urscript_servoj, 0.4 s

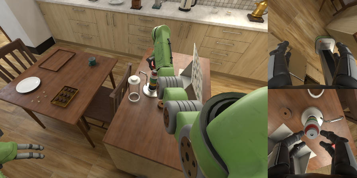R joints 27 52 7 52 122 141 89, 613 -483 202, 1 -7 -100, 99 15 -1, 43, tips 19 -30 147, 18 29 147, -18 29 147, -18 -29 147. L joints 18 -37 96 58 70 -160 142, 416 307 201, 0 0 -100, 0 -100 0, 126, tips 18 74 147, 18 -74 147, -18 -74 147, -18 74 147. Torso joints 830. Base. Head -28 50. Camera 102 -37 792, 57 -30 -77, -47 -88 0
servoj([0.4688, 0.9097, 0.1210, 0.9144, 2.1312, 2.4530, 1.5476]) # right
rq_move(168) # right
set_thumb([0.019, -0.030, 0.147]) # right
set_index([0.018, 0.029, 0.147]) # right
set_middle([-0.018, 0.029, 0.147]) # right
set_ring([-0.018, -0.029, 0.147]) # right
servoj([0.3180, -0.6408, 1.6791, 1.0056, 1.2300, -2.7910, 2.4824]) # left
rq_move(0) # left
set_thumb([0.018, 0.074, 0.147]) # left
set_index([0.018, -0.074, 0.147]) # left
set_middle([-0.018, -0.074, 0.147]) # left
set_ring([-0.018, 0.074, 0.147]) # left
set_torso([0.830])
set_base([0.000, 0.000, 0.0000])
set_head([-0.4894, 0.8714])

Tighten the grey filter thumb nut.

servoj([0.4694, 0.8734, 0.2064, 0.8560, 2.2376, 2.3793, 0.7142]) # right
set_thumb([0.019, -0.030, 0.146]) # right
set_middle([-0.018, 0.029, 0.146]) # right
set_ring([-0.018, -0.030, 0.147]) # right
set_base([0.000, 0.000, -0.0004])
set_head([-0.4870, 0.8713])
